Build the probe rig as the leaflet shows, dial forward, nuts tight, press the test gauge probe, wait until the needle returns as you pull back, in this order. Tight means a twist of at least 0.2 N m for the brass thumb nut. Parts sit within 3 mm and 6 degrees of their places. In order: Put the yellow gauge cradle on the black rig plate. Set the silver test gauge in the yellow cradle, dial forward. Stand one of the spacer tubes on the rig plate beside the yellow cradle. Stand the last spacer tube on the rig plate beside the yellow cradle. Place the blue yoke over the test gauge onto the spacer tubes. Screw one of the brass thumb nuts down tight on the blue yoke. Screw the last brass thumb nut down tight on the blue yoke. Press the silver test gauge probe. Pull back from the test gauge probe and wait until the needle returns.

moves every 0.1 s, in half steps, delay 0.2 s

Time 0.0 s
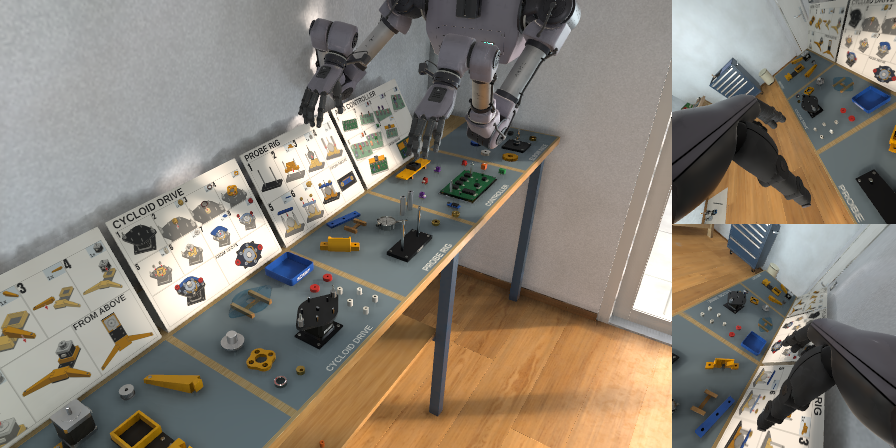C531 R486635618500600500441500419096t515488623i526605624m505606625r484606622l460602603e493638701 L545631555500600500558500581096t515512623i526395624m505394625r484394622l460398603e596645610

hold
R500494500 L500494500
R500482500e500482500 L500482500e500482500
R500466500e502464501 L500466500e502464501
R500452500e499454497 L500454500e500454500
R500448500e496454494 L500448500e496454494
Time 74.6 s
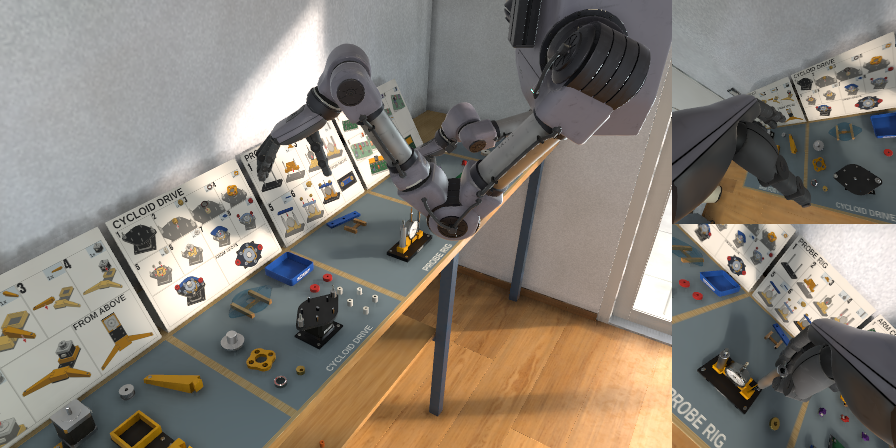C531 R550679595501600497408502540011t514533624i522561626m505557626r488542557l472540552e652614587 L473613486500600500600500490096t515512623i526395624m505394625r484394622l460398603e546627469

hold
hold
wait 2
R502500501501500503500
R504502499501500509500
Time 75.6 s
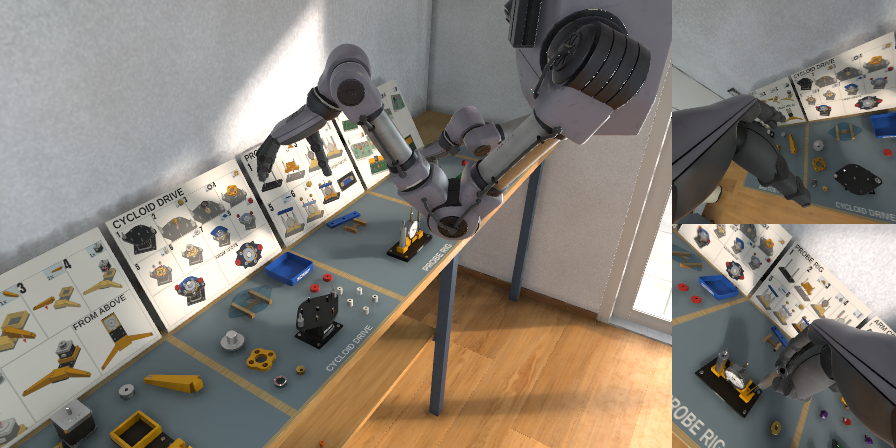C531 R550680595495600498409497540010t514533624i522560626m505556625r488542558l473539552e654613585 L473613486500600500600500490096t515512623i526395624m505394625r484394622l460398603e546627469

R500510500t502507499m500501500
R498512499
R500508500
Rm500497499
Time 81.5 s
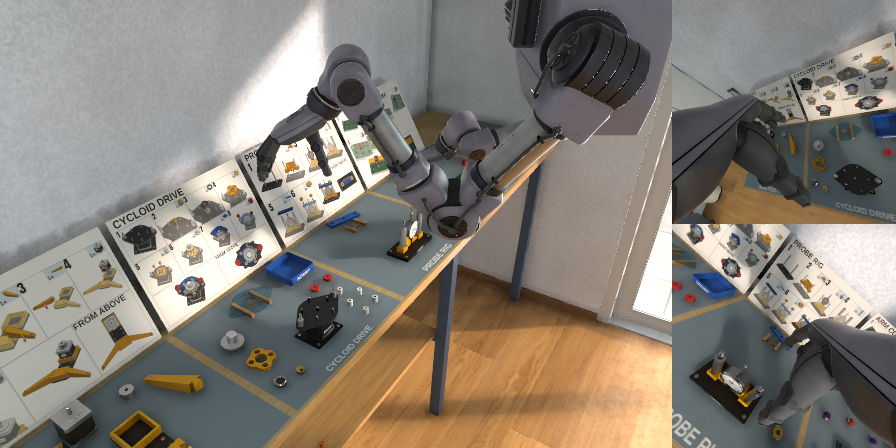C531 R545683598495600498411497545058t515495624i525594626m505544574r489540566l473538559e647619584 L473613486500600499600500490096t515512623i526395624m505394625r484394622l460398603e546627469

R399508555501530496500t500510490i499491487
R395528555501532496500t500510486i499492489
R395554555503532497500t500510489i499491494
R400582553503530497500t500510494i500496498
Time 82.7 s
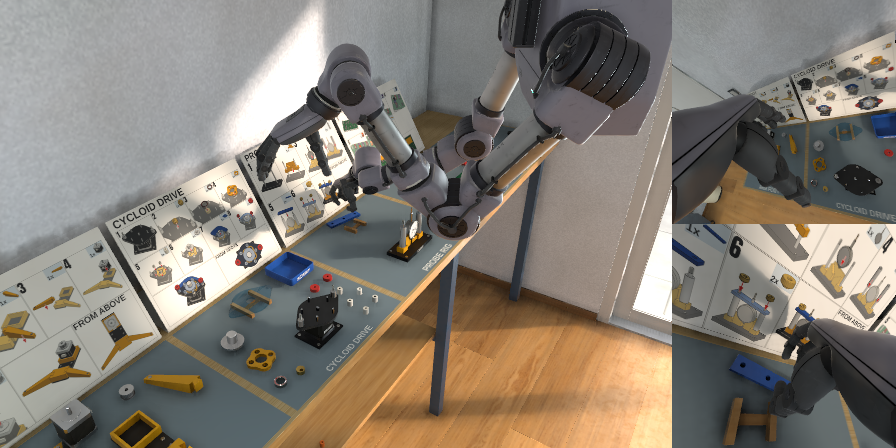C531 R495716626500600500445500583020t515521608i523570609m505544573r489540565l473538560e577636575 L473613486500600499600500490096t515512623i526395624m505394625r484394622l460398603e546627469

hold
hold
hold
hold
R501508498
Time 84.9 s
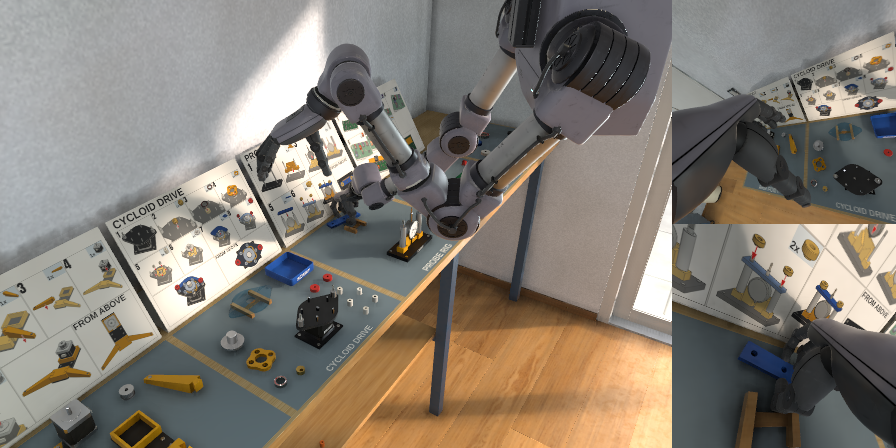C531 R495726626500600501445500583013t515526608i522564609m505544574r489540566l473538560e569634574 L473613486500600500600500490096t515512623i526395624m505394625r484394622l460398603e546627469

R503502499t501506499i500496498l500500497
Rt501506499i500494498m500500497r500500497
R500502500m500500497r500500497l500500498
Rt500506499m500500497r500500497l500500498
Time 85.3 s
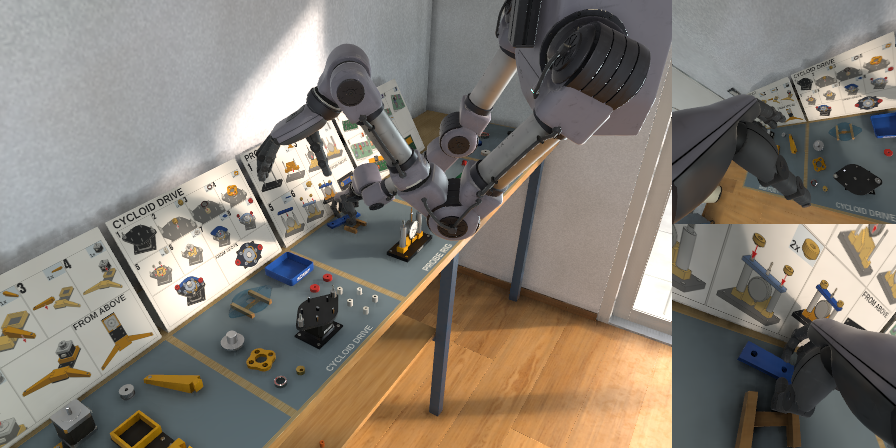C531 R495727626500600501445500583012t516527607i522563608m505544571r489540563l473538557e569634574 L473613486500600500600500490096t515512623i526395624m505394625r484394622l460398603e546627469

Rm500500497r500500497l500500498
hold
Rm500500497r500501497l500501498
hold
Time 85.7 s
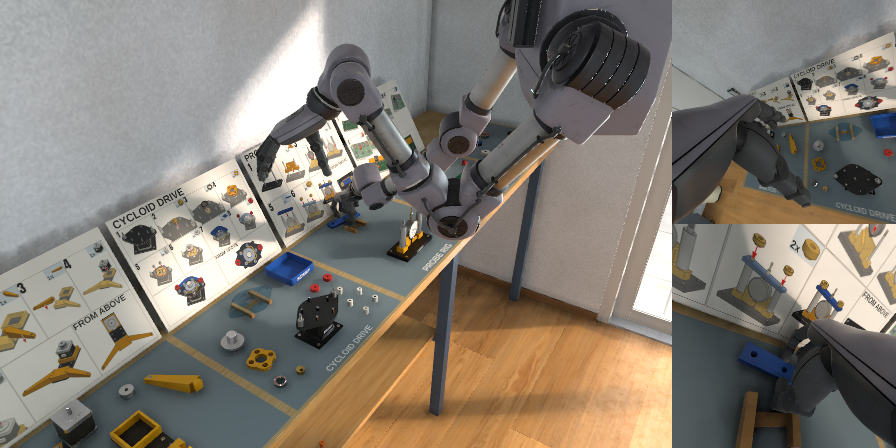C531 R495727626500600501445500583011t515527607i522563609m505544568r489540560l473538555e569634574 L473613486500600500600500490096t515512623i526395624m505394625r484394622l460398603e546627469

Rm500500497l500501498
Rm500501498r500501499l500501498
R500496500
R500490500
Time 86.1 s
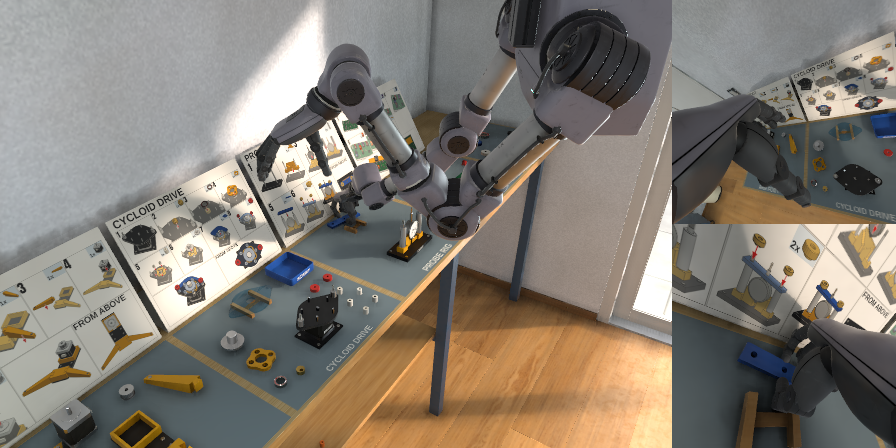C531 R495727626500600501445500583011t515527607i522563609m505544564r488541557l473539553e569634574 L473613486500600500600500490096t515512623i526395624m505394625r484394622l460398603e546627469

R500474500
R503452499
R511434491
R527416477498496499500
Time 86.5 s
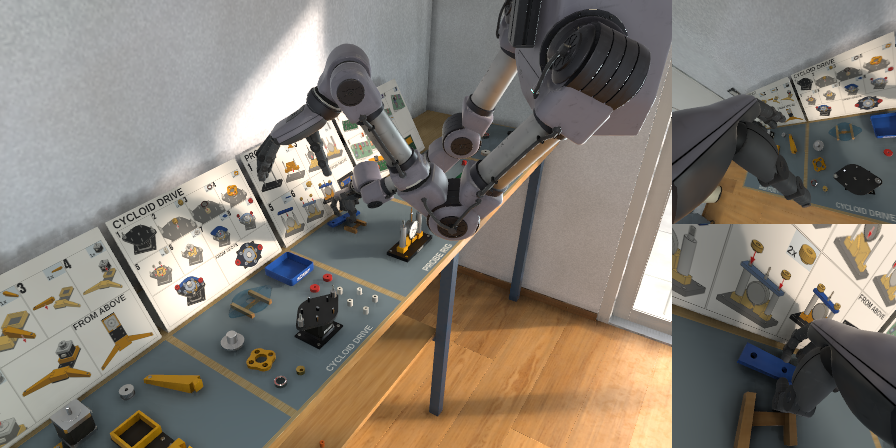C531 R495724626500600501445500583012t514527608i522563609m505545563r488542556l472539551e572635574 L473613486500600500600500490096t515512623i526395624m505394625r484394622l460398603e546627469

R546406463498494499500
R566400448498492499500
R578404438498490499500
R581420434499488497500
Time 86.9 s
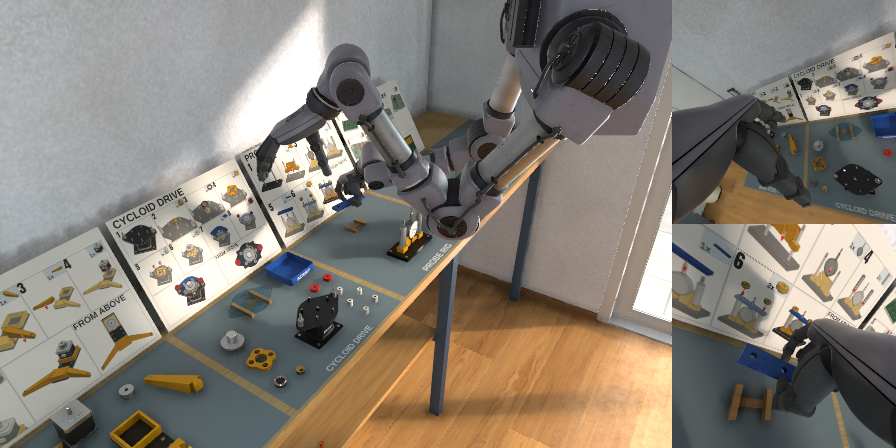C531 R503703619500600500442500582012t514527608i522563609m505545563r488542556l472539551e597639574 L473613486500600500600500490096t515512623i526395624m505394625r484394622l460398603e546627469

R582438432499488497500
R584454431498488499500
R586474432498488499500
R584490433498490499500
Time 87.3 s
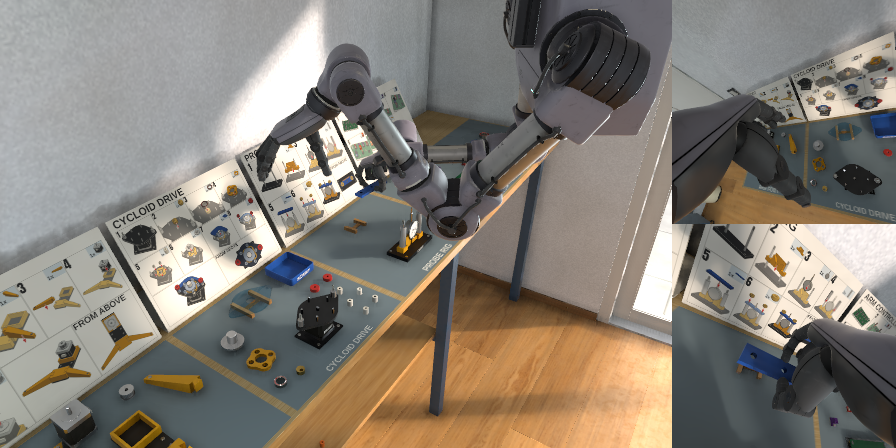C531 R518688607500600500436500577012t514527608i522563609m505545563r488542556l472539551e614638570 L473613486500600500600500490096t515512623i526395624m505394625r484394622l460398603e546627469

R575502439498490499500
R564514448500490500500
R547520461500494500500t502506498m500500499r500501499l500501499
R526524479498498499500
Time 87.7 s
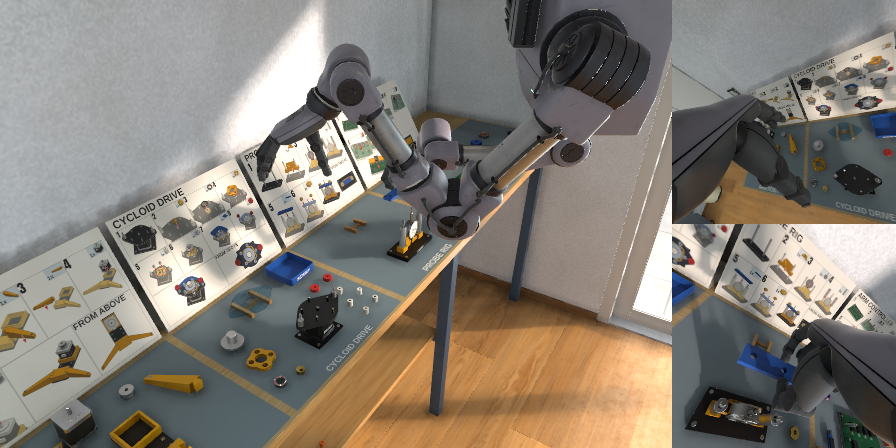C531 R538685591500600499429501571012t514527608i522563609m505545563r488542556l472539551e636632553 L473613486500600500600500490096t515512623i526395624m505394625r484394622l460398603e546627469

R511524491498498499500
R503520497
R501516498
R499510502
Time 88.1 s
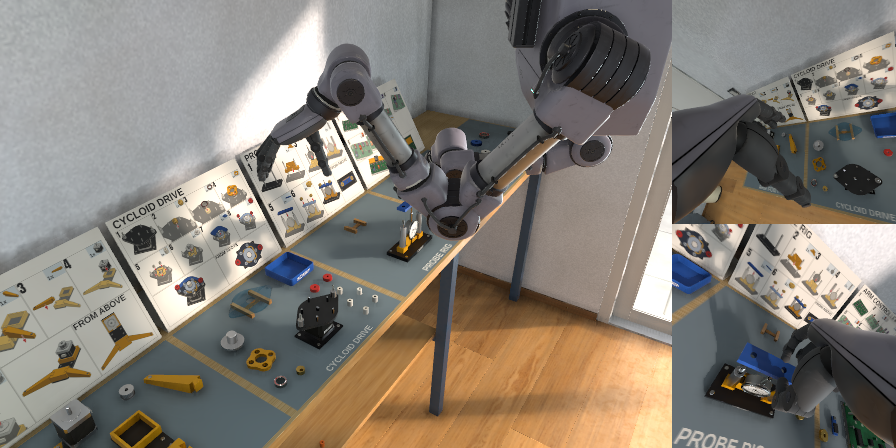C531 R543690586501600499428501569012t515527608i522563609m505545563r488543555l472540551e639631550 L473613486500600500600500490096t515512623i526395624m505394625r484394622l460398603e546627469

R499506502
hold
hold
hold
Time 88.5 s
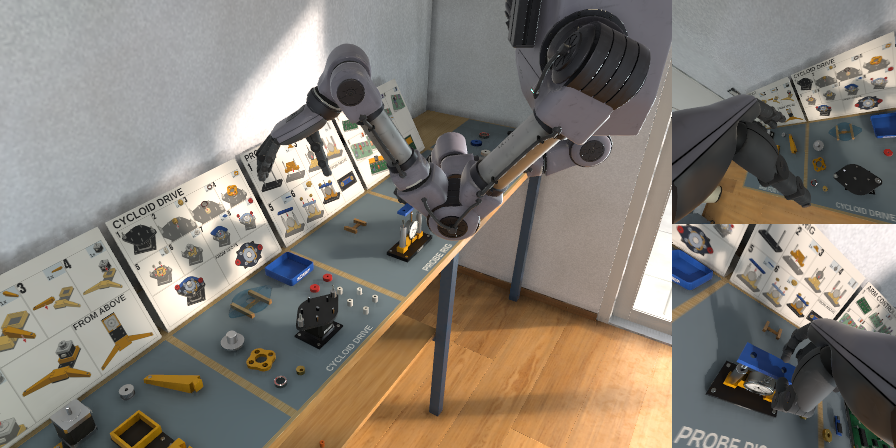C531 R543692586501600499428501569012t515527608i522563609m505545563r488543555l472540551e639631550 L473613486500600500600500490096t515512623i526395624m505394625r484394622l460398603e546627469

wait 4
R500500500501500504500
R502502501504500508500
R504508501504500508500
R502514501504500508500
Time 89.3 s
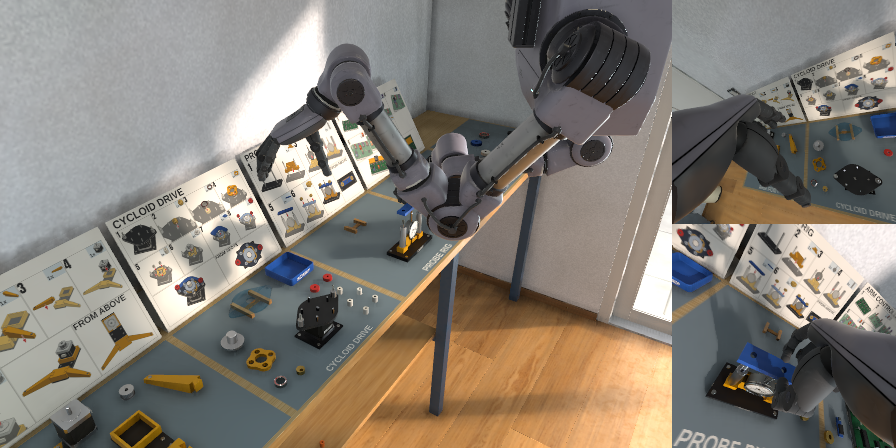C531 R543692587498600500428498569012t515527608i522563609m505545563r488543555l472540551e640630550 L473613486500600500600500490096t515512623i526395624m505394625r484394622l460398603e546627469

R500514500509500511500
R503512499513500517500
R505510497513500519500
R505510497513500519500
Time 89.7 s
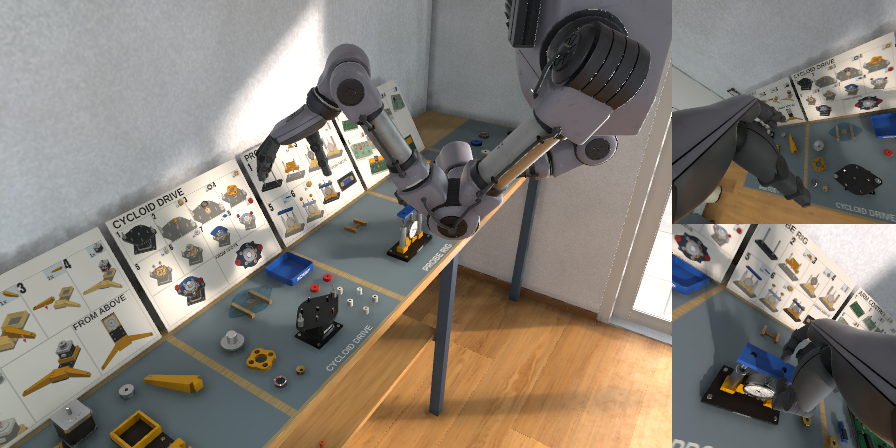C531 R543695587489599507428487569012t515527608i522563609m505545563r488543555l472540551e643629549 L473613486500600499600500490096t515512623i526395624m505394625r484394622l460398603e546627469

R503508499511500518500
R503506497508500513500
R501504498504498508500
hold
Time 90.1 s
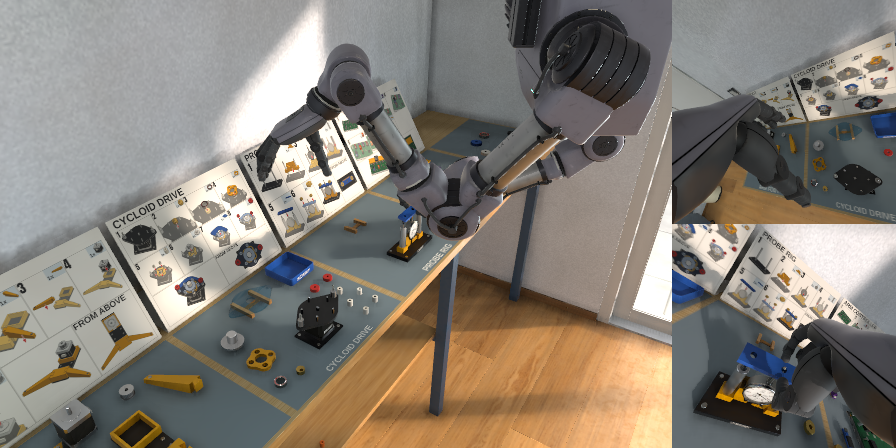C531 R543696587477596515431473567012t515527608i522563609m505545563r488543555l472540551e646627550 L473613486500600500600500490096t515512623i526395624m505394625r484394622l460398603e546627469

hold
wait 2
R500502500
R500504500
R500504500
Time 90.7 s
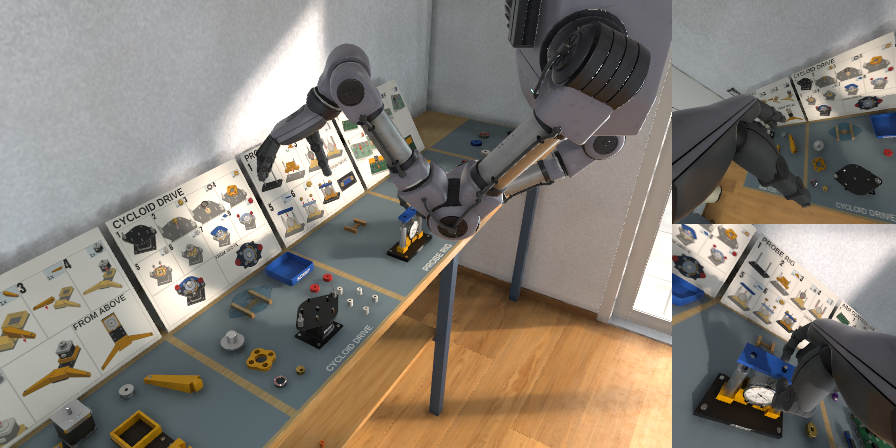C531 R543697586476596515430472566012t515527608i522563609m505545563r488543555l472540551e646627551 L473613486500600500600500490096t515512623i526395624m505394625r484394622l460398603e546627469

R499504502499502497500
R496504505493502489500
R494502504485500480500
R495502503482500473500
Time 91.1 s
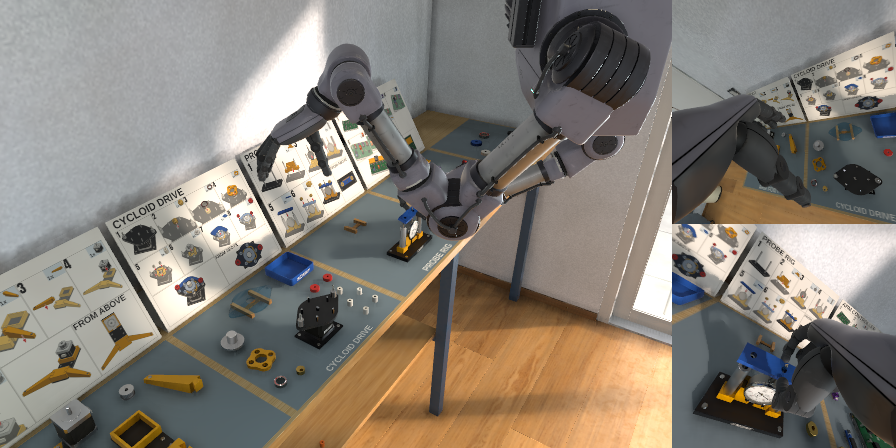C531 R543698587478596514431474567012t515527608i522563609m505545563r488543555l472540551e645628550 L473613486500600500600500490096t515512623i526395624m505394625r484394622l460398603e546627469

R497504501480500470500
R498506499487498481500
R501506498
hold
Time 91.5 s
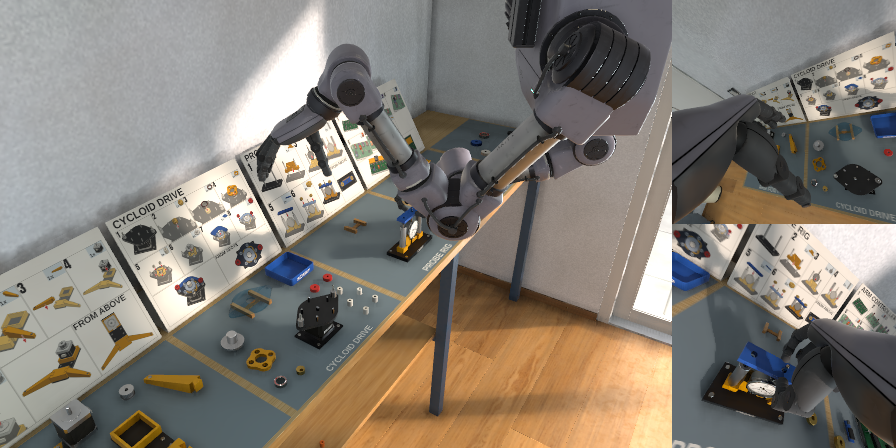C531 R543699587496600501428496569012t515527608i522563609m505545563r488543555l472540551e640631551 L473613486500600500600500490096t515512623i526395624m505394625r484394622l460398603e546627469

hold
hold
R500506500
R500514500
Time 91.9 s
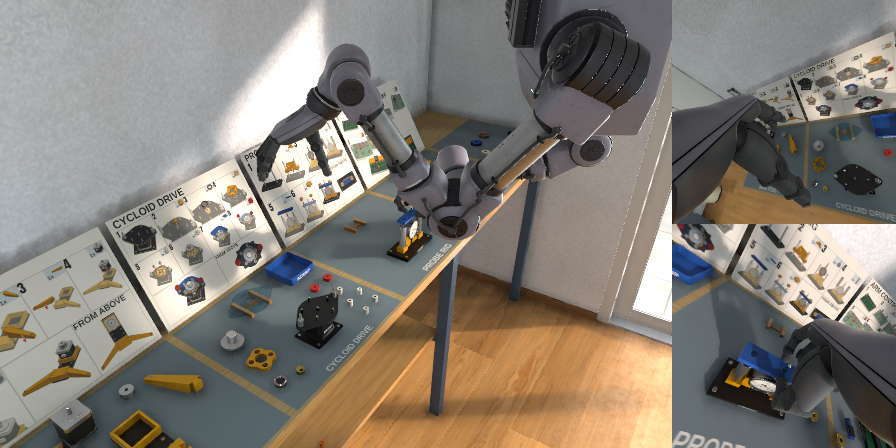C531 R543699587497600500427497569012t515527608i522563609m505545563r488543555l472540551e639631551 L473613486500600500600500490096t515512623i526395624m505394625r484394622l460398603e546627469

R500516500
R500514500
R500508500
Rt501504499i499495498
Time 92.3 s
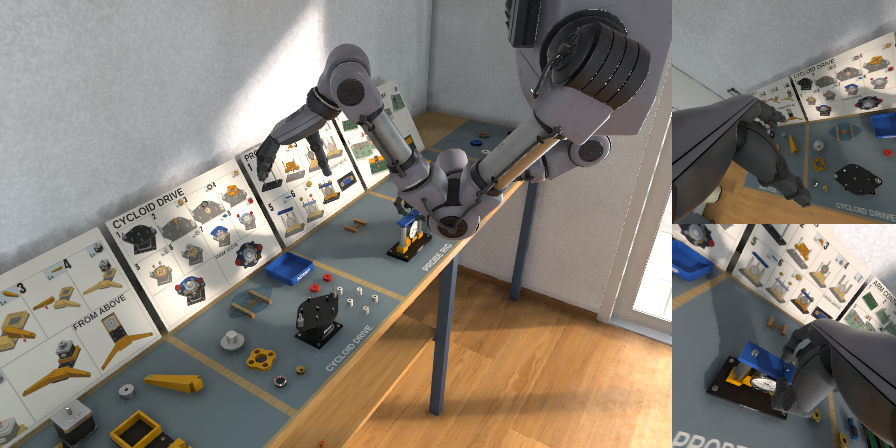C531 R543702587497600500427497569011t515527608i522563609m505545563r488543555l472540551e639631551 L473613486500600500600500490096t515512623i526395624m505394625r484394622l460398603e546627469

R500500500t501501500i500498500
Rt500499500i500501500
hold
Ri500501499
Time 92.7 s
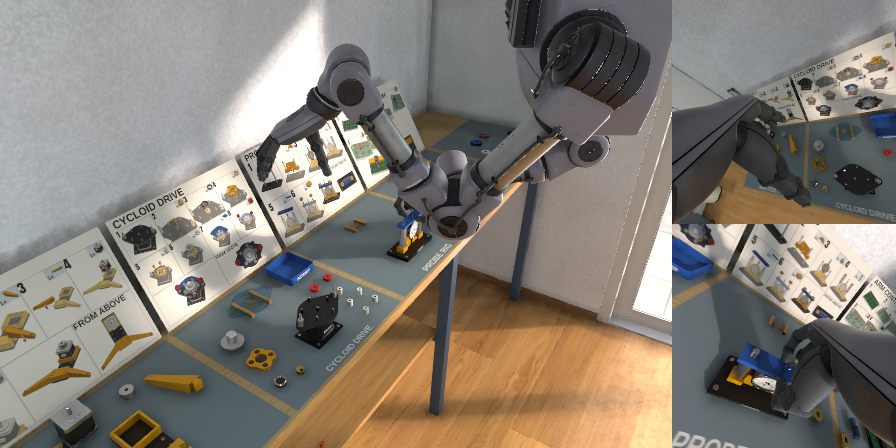C531 R543703587497600500427497569013t515527608i522564610m505545563r488543555l472540551e638631551 L473613486500600500600500490096t515512623i526395624m505394625r484394622l460398603e546627469

Rt500499500
Rt500496500i500503500
Rt500493500i501507500m500499503r500499503l500499502
Rt500496500m500499506r500499505l501498505
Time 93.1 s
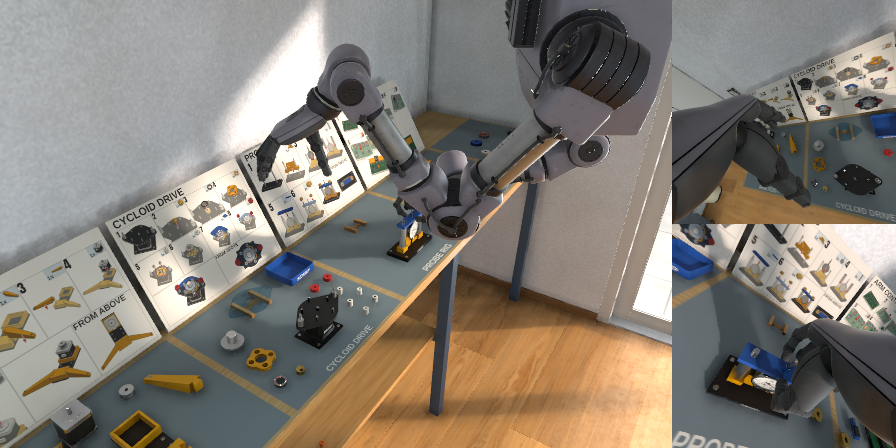C531 R543703587497600500427497569016t515525608i523566609m505545563r488543555l472540551e638631551 L473613486500600500600500490096t515512623i526395624m505394625r484394622l460398603e546627469

Rt500499500i500503500m500500506r500499506l501498506
R500496500m500500506r500499506l500498505
R500482500m500500506r500499505l500499504
R500464500r500499504
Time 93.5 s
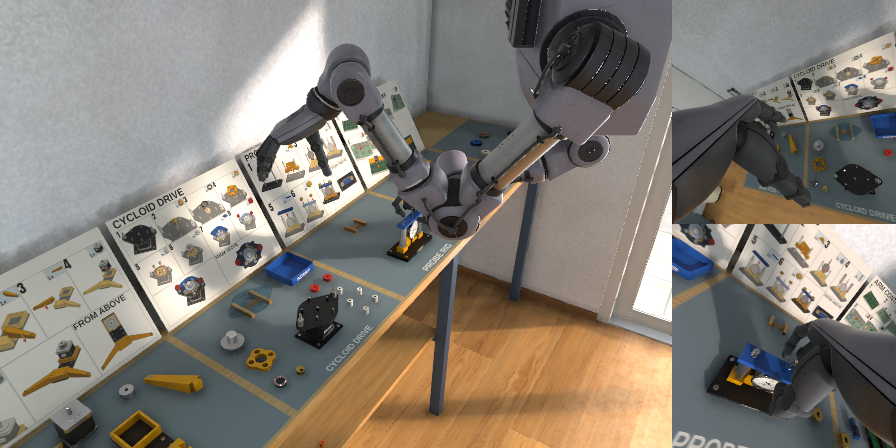C531 R543702587497600500427497569022t515521608i523571609m505544570r489541562l473538557e639631551 L473613486500600500600500490096t515512623i526395624m505394625r484394622l460398603e546627469

R500438500
R500418500
R500430500
R500454500
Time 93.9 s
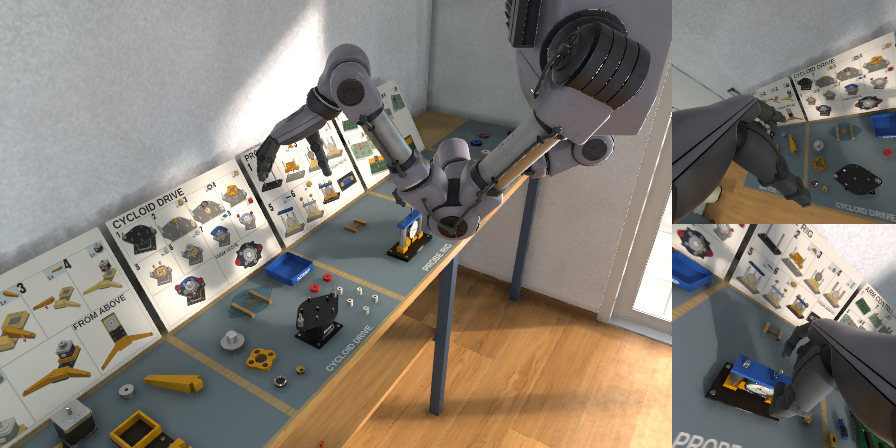C531 R543692587496600500427497569022t515521608i523571609m505544574r489540566l473537559e640630550 L473613486500600500600500490096t515512623i526395624m505394625r484394622l460398603e546627469

R500478500
hold
hold
hold
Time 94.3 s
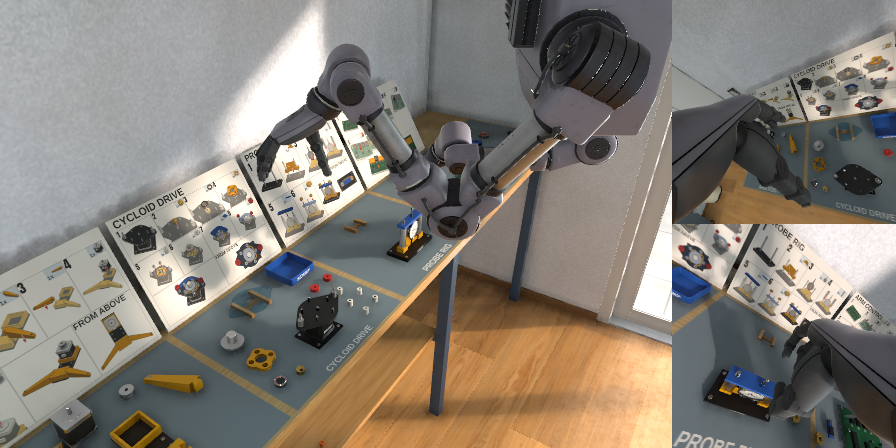C531 R543683587497600500427497569022t515521608i523571609m505544574r489540566l473537559e642629550 L473613486500600500600500490096t515512623i526395624m505394625r484394622l460398603e546627469

Rt500500501i500501502m500500501
Rt500495508i500508510m500501512
Rt500484515i502521516m500514535
Rt500473513i502527512m500537546
Rt500475506i502521504m500557535
Rm500545515
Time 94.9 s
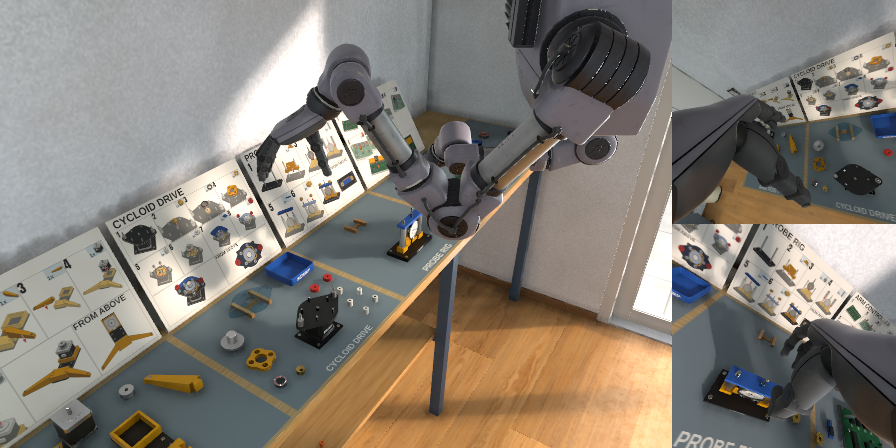C531 R543683587497600500427497569035t515514617i524583621m505545591r489540566l473537559e642629550 L473613486500600500600500490096t515512623i526395624m505394625r484394622l460398603e546627469

Ri500504499m500526502
Rt500497499i500502499m500509499
Rm500504499
hold
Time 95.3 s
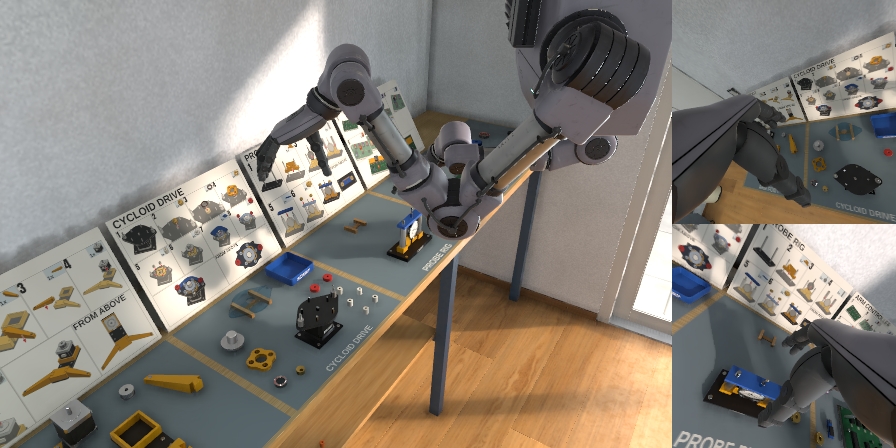C531 R543683587497600500427497569096t515490623i526604625m505604626r489540566l473537559e642629550 L473613486500600500600500490096t515512623i526395624m505394625r484394622l460398603e546627469

Rt500499500
hold
hold
B496498504
B489494511
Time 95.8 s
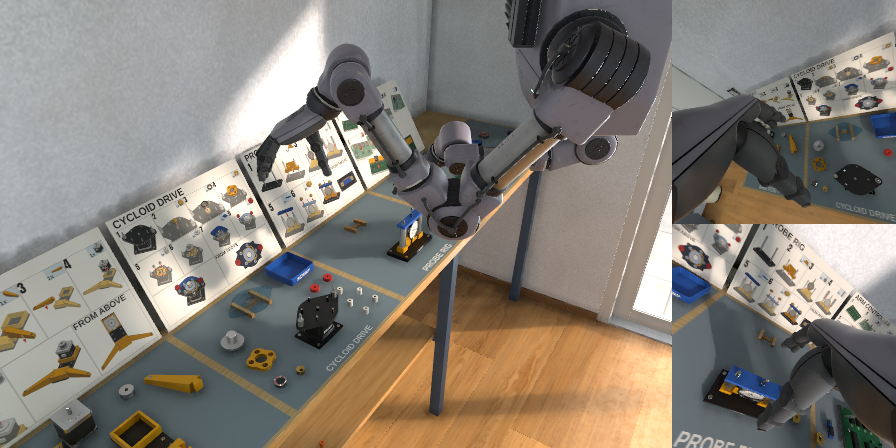C531 R543683587497600500427497569096t515487623i525601626m505606625r489540566l473537559e642629550 L473613486500600500600500490096t515512623i526395624m505394625r484394622l460398603e546627469

B481490518
B474487524
B468484530
B463480537
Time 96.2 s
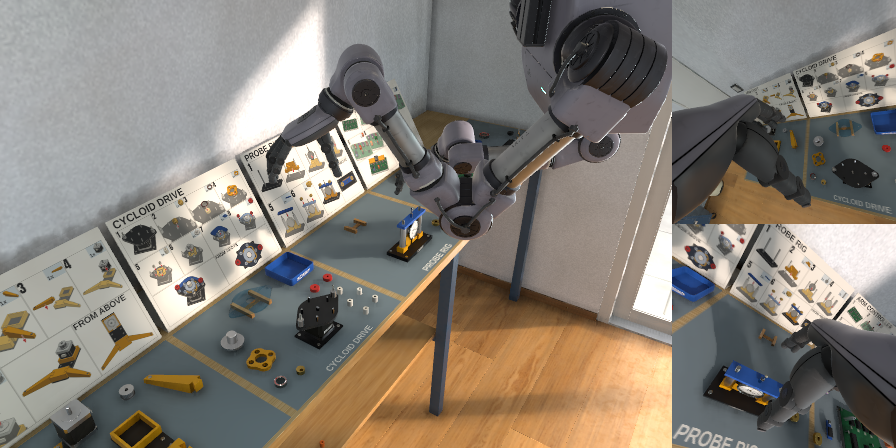C531 R546683587497600500425497566096t515488623i525601626m505606625r489540566l473537559e645630553 L480613483500600500600500494096t515512623i526395624m505394625r484394622l460398603e552627469

B457476542
B452474547
B448471551
B444469555
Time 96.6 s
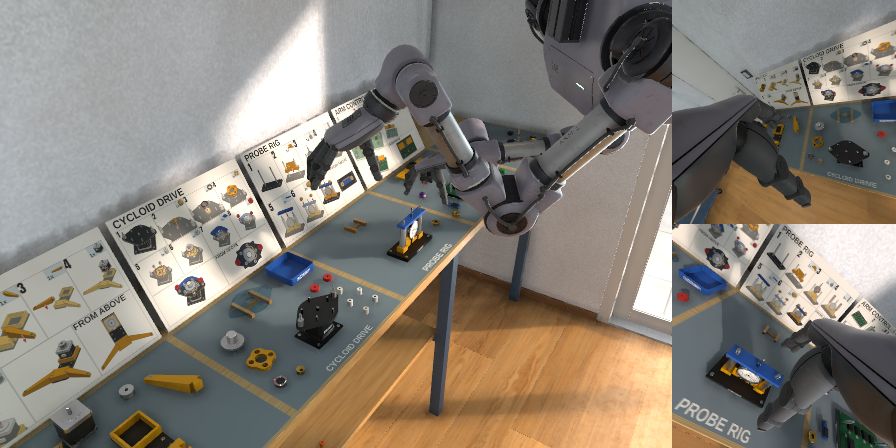C531 R554683587497600500417497556096t515488623i525601626m505606625r489540566l473537559e655630564 L500613477500600500600500506096t515512623i526395624m505394625r484394622l460398603e572627471

B442467558
B441466559
B439465561
B439465560
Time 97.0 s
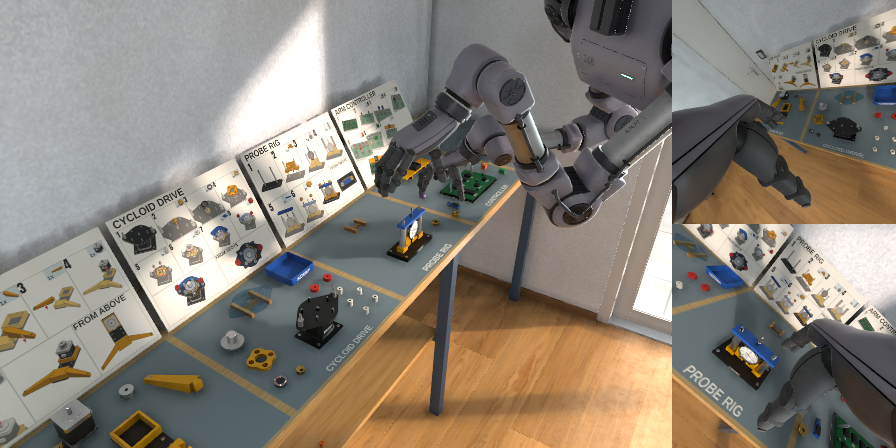C531 R564683589497600499409497542096t515488623i525601626m505606625r489540566l473537559e668630584 L531613472500600500597500523096t515512623i526395624m505394625r484394622l460398603e602627478

B439466560
B443468557
B445469556
B446470553
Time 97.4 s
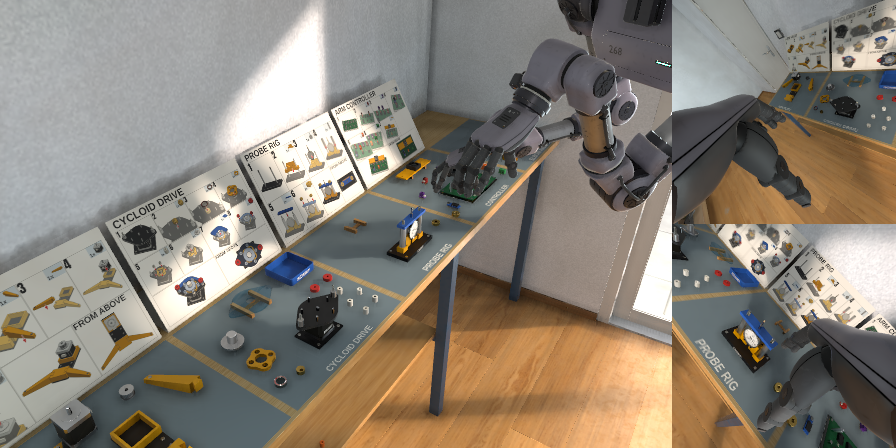C531 R577683595497600499402498522096t515488623i525601626m505606625r489540566l473537559e681630614 L568613473500600500591500542096t515512623i526395624m505394625r484394622l460398603e640627496

B450472549
B456476543
B461479539
B466482533
